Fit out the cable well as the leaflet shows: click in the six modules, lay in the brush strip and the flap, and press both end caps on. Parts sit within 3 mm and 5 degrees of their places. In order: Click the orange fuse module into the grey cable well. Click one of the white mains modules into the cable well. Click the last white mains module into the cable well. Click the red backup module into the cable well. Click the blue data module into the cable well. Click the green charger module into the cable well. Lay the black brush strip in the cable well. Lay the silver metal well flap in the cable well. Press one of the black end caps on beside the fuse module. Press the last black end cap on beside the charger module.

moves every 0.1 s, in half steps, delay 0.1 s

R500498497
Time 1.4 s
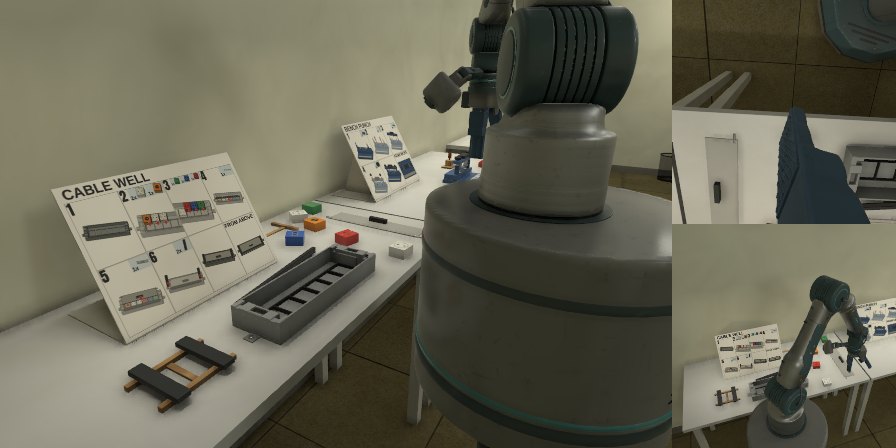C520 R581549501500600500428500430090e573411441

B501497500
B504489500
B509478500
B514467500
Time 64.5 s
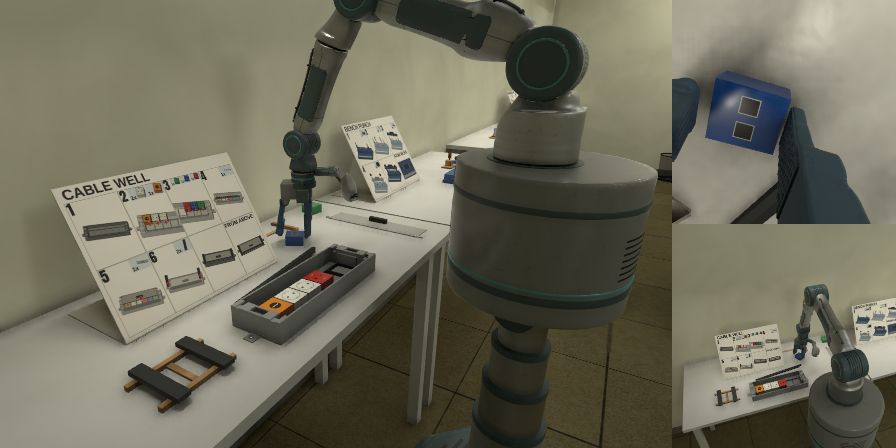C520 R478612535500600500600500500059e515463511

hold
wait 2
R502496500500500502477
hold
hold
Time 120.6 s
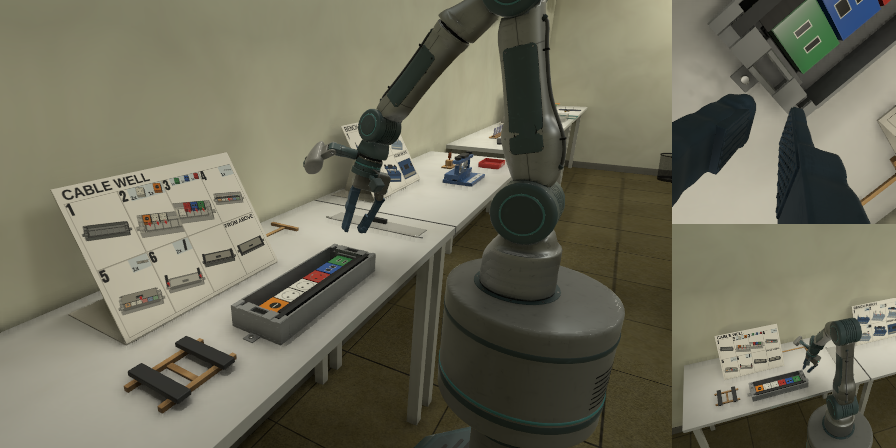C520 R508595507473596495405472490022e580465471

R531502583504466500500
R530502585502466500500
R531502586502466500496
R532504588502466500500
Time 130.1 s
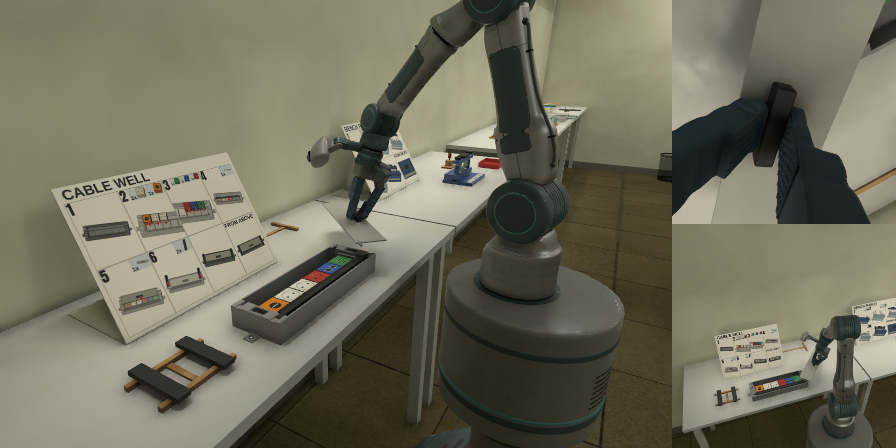C520 R509594520474596495406473477014e577466475

R475498434498526500500
R476496435498528500500
R477494436498528502500
R477494433500526502500
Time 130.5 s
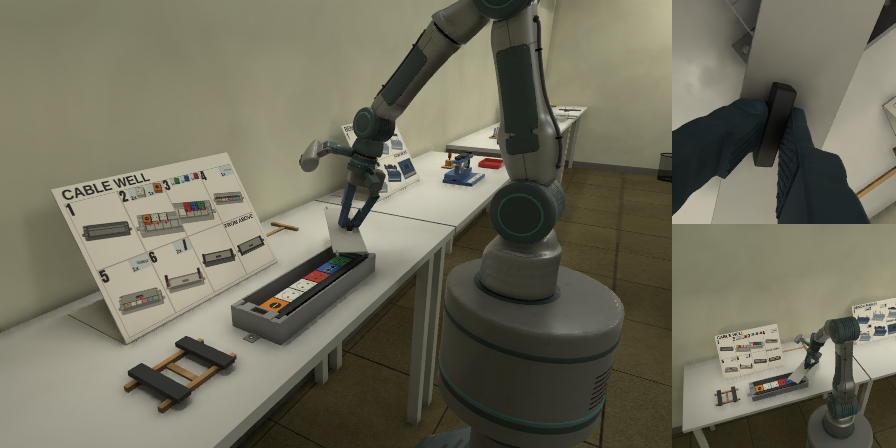C520 R503594506473596500404473496014e578465469

R477492431500526502500
R476492430498526501500
R476496430498528501500
R473498433498528501500
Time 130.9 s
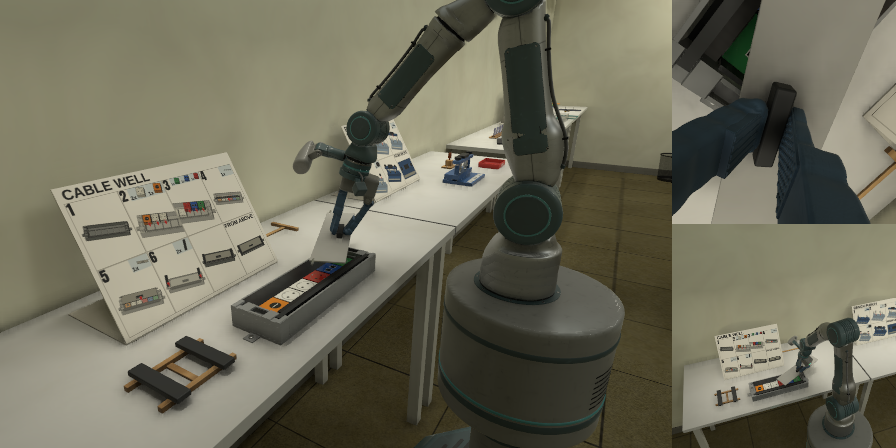C520 R498593492473596505405473515014e579465465

R475498435498528501500
R477496438498526501500
R477496437498526501500
R475496436498526501500
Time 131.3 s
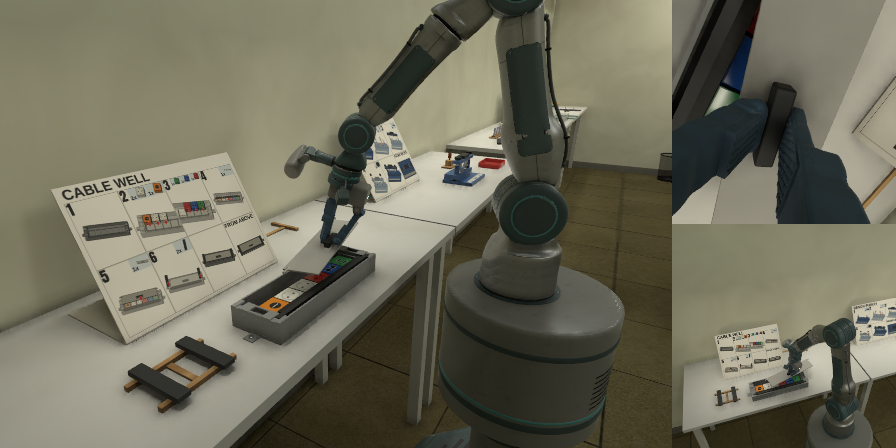C520 R493594479475596510409473533014e576465462

R474498440498524501500
R479502448498520501500
R486508460498516501500
R492512470500510500500
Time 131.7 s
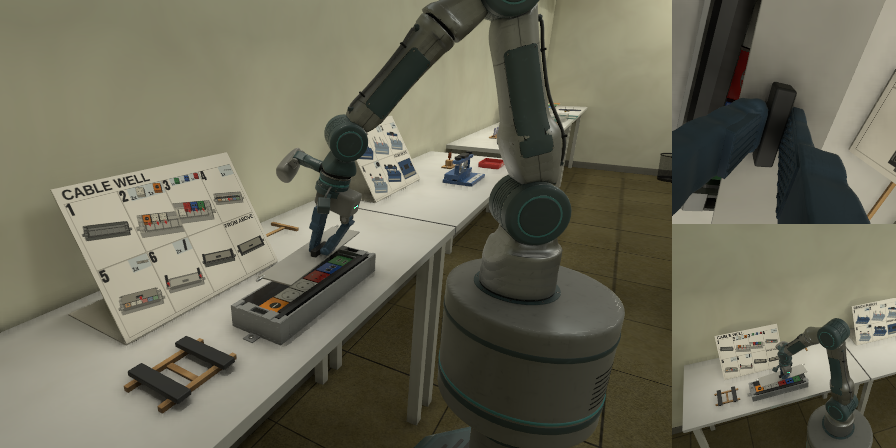C520 R487594468476596514416473547014e571466459

R494516479
R496516484499502501500
R496518487499502501500
R497516489
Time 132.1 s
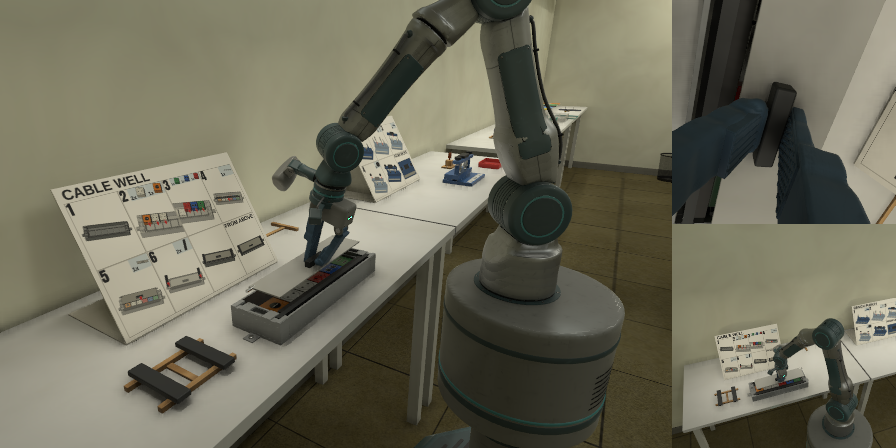C520 R486598464477596514418473550014e566468457

R497514489
R500512492
R500506494500502500500
R500502497
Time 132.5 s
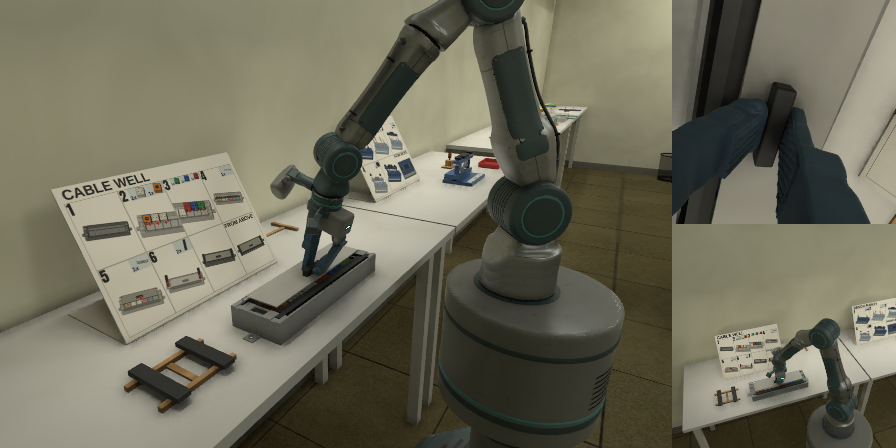C520 R485602462477596514418473550014e563469457

R501498499
hold
hold
hold
hold
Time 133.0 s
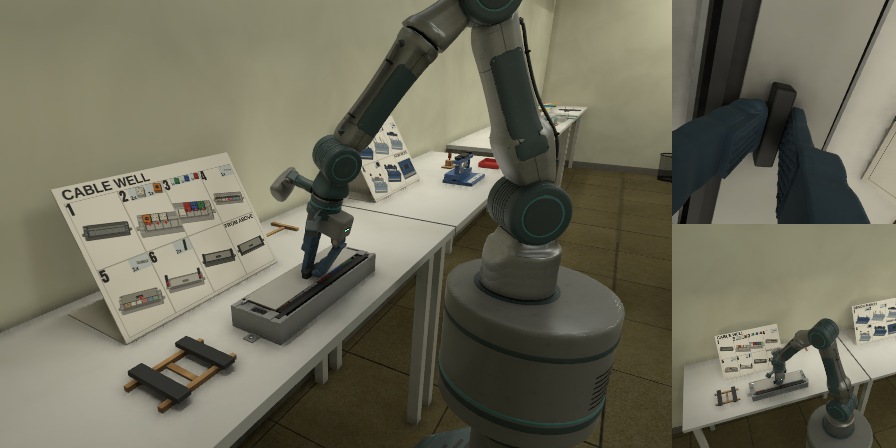C520 R485602461477596515418473551014e562469456

R504496501
hold
R504496501
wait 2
R501498501
R500498503
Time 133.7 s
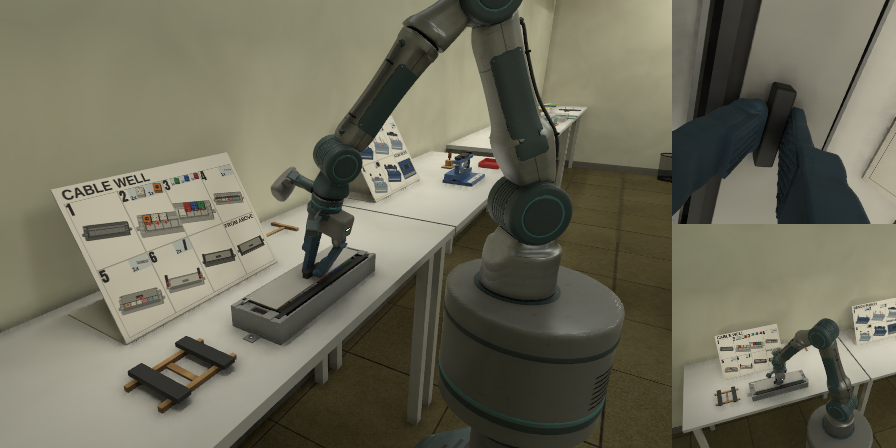C520 R485602462477596515418473551014e562469457

R497498503
hold
hold
hold
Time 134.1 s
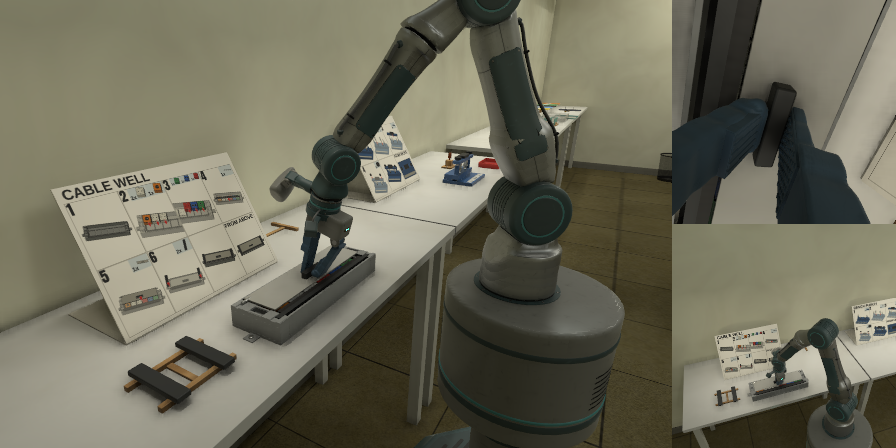C520 R484603462477596515418473551014e562469457

hold
R501498501
R501500501500502500500
R501500501
R503500500
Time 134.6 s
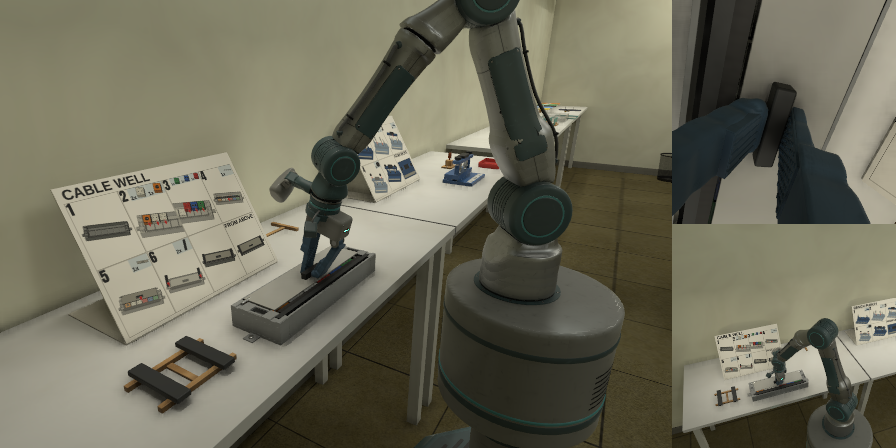C520 R484603462478596515419473552014e561469457

R504500499
R504502499
R501502499
R501502499
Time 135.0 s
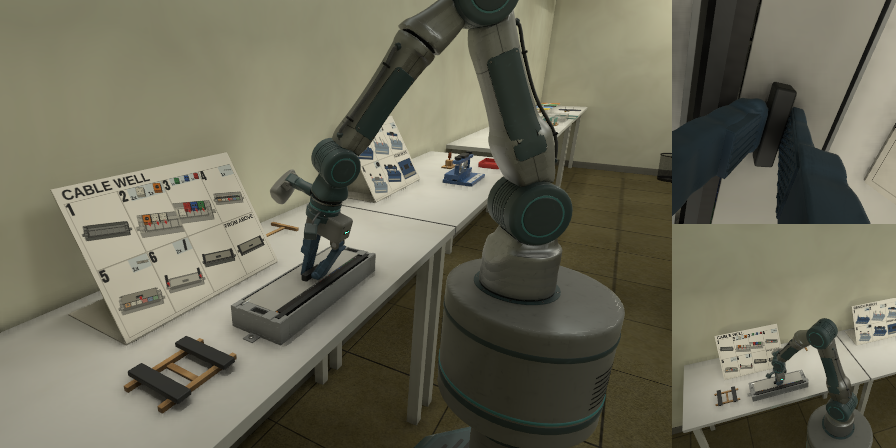C520 R484604462478596515419473552014e560470457

R501502499
R503500500
R503500500
R503500503
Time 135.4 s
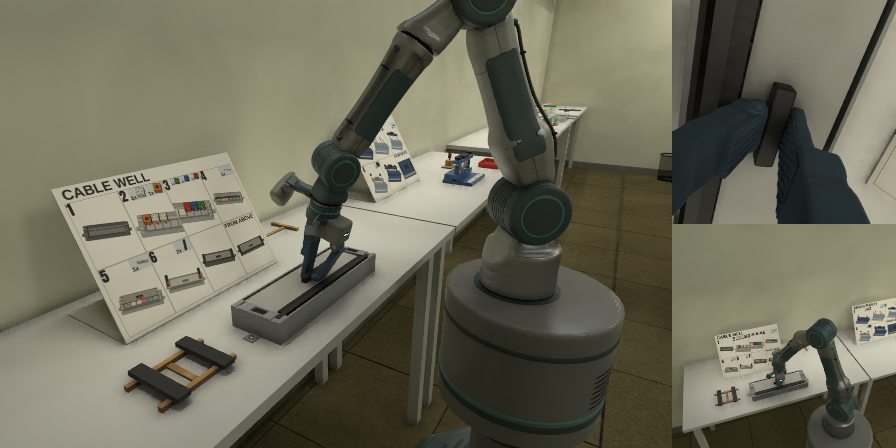C520 R484605462477596514419473552014e560470457

hold
R503496500
hold
hold
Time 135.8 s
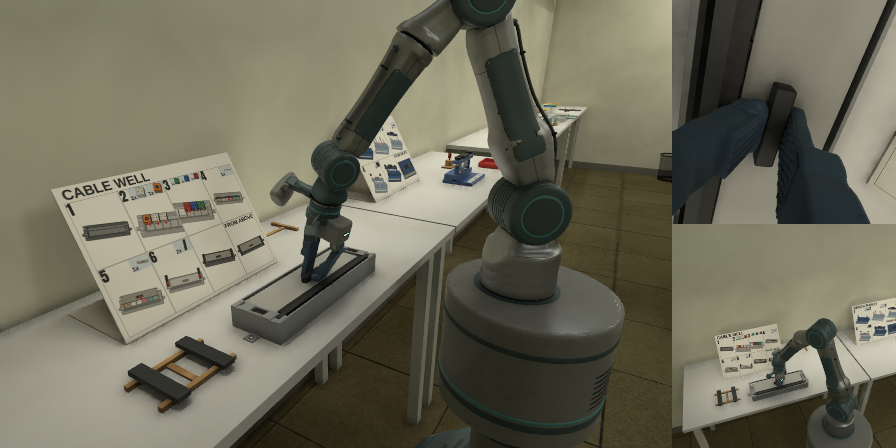C520 R484605462478596515419473552014e560470457

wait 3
R503496500500500500514
R501498501501500501505
R501496501
hold
hold
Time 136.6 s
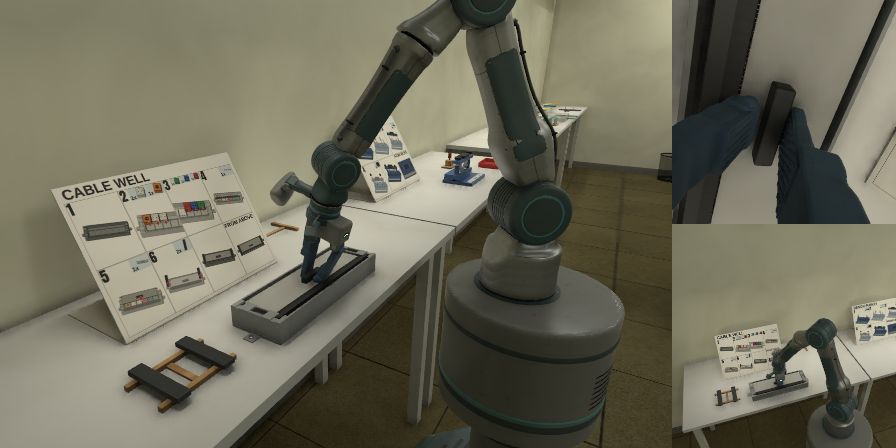C520 R484605462477596515419472552019e560470456

hold
R500494500
R500488500
R500476500
R500468500500498500504
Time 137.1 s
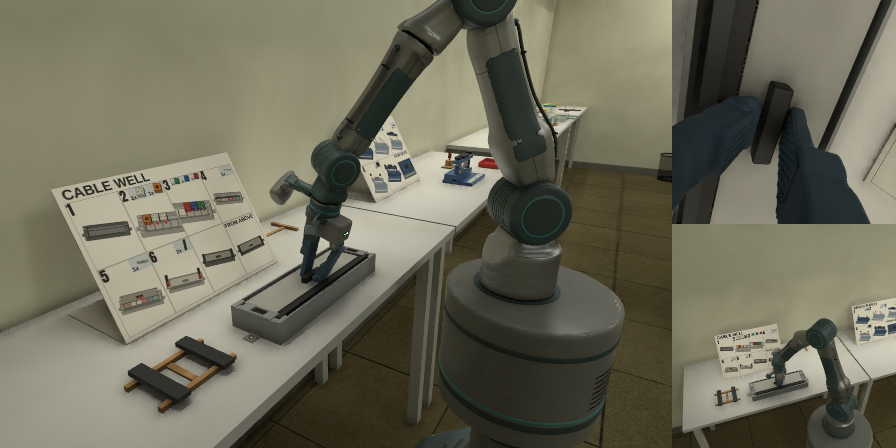C520 R484604462477596515419473552019e561469457

R497464494500494500500
R494468489499490499500
R488474476499482499500
R480482467500474500500
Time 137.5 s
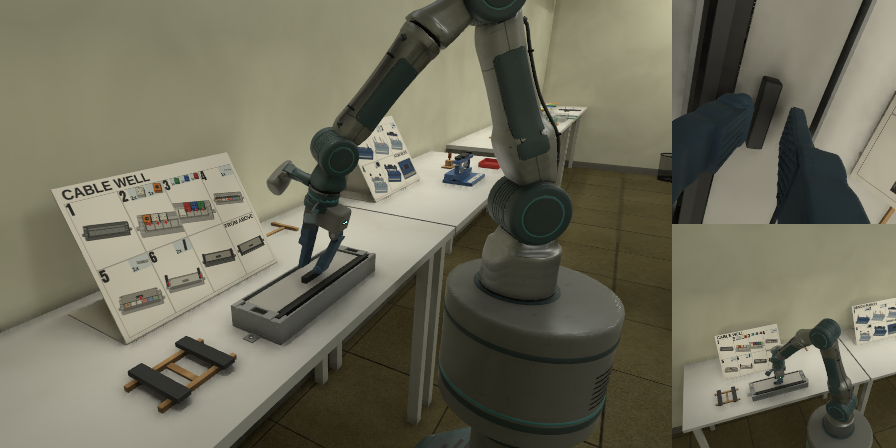C520 R483598461477596514416473547023e565468457

R472490458500468500500
R470496458497466500500
R469498458497466499500
R470498457497464499505
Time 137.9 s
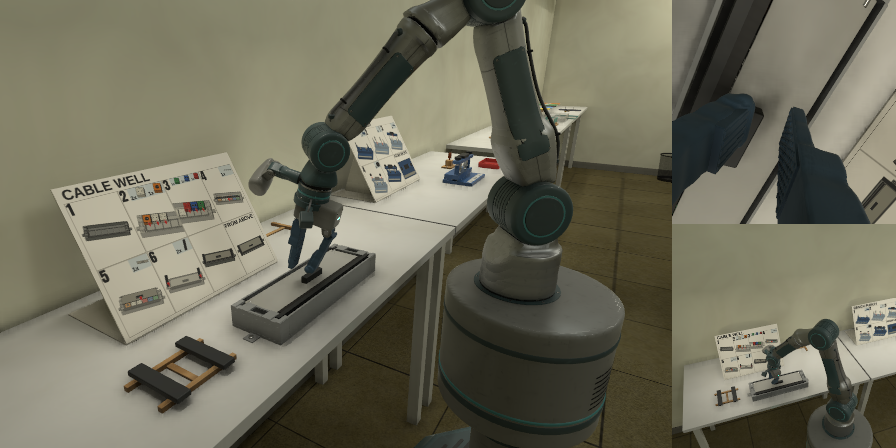C520 R477596453475597508407474528023e562469455

R472498454500464500500
R471498453500464500500
R471500455499464498500
R471498456498464499500
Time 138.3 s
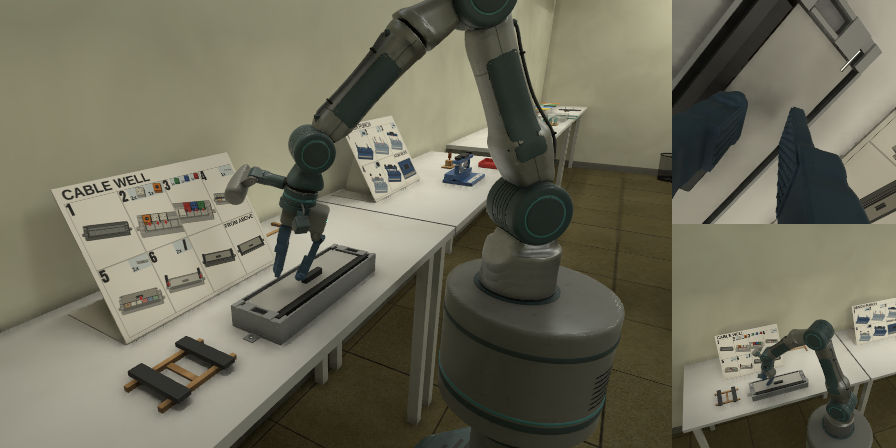C520 R470596443475597502403475503028e556471453

R472496455498464500500
R472494453498464500500
R471496452498466500500
R466498452498466500505
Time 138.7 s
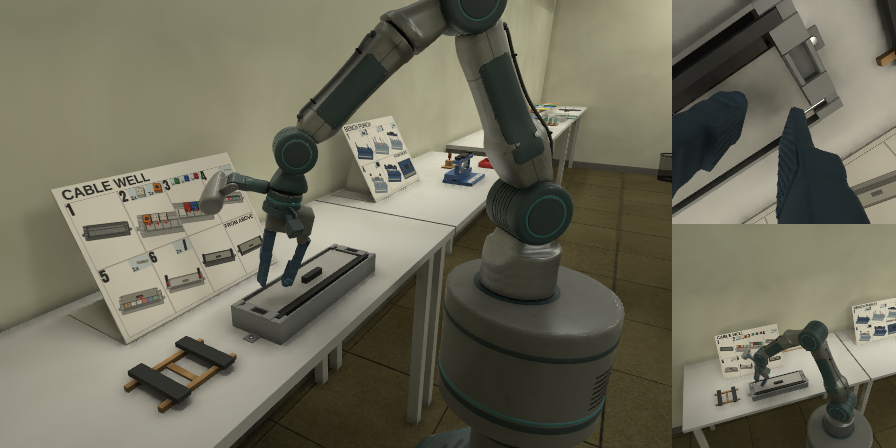C520 R464596434477597495405476478028e551474450

R467500452500464500500
R469500452500464498503
R472498454500464498500
R474494456500464500500
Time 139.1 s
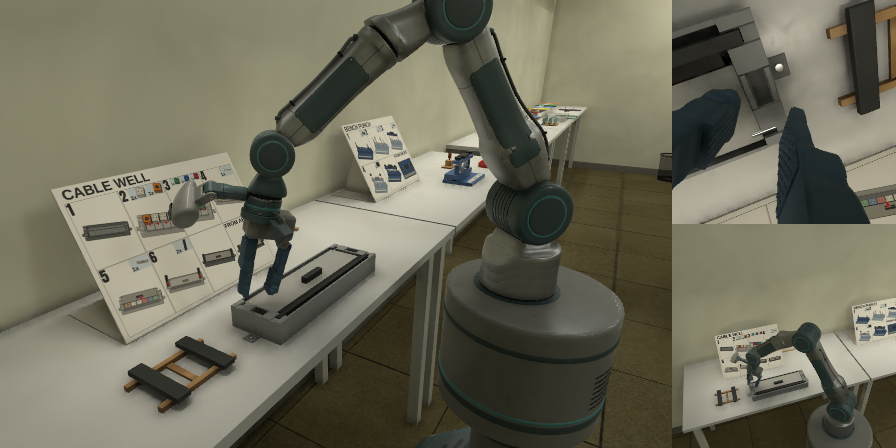C520 R457597424480597490413478455030e544478447

R474494457498464499500
R475496457498464499500
R474498458500466500500
R476500458500468500503
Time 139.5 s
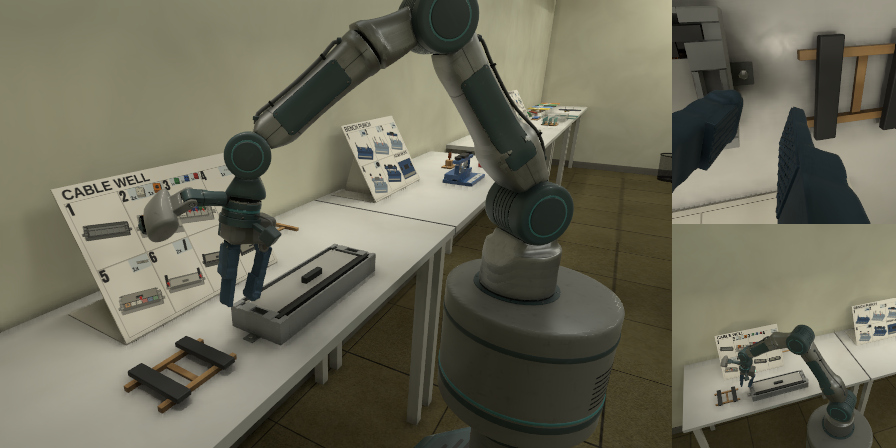C520 R451596415484598485428479434031e538482444

R477504463500472500500
R479510469500476500500
R484516473500482500500
R486520474499488501500
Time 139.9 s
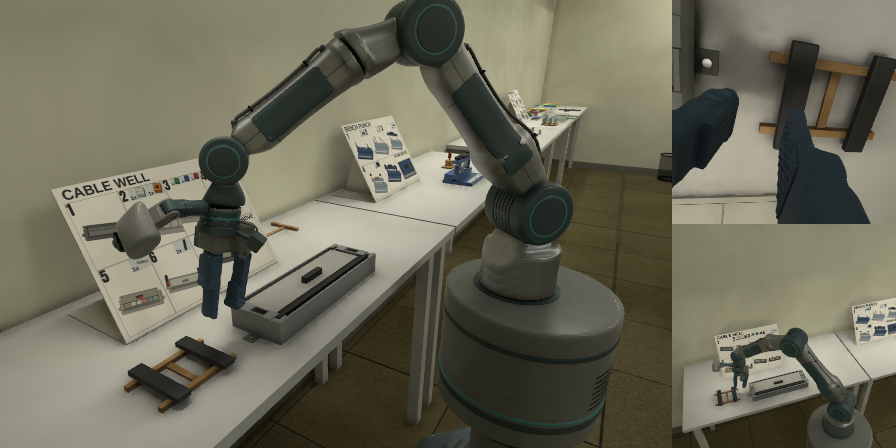C520 R446598408488598484441480422034e533487441

R488524477499492501500
R489526480499494501500
R490524484500494500500
R492520486
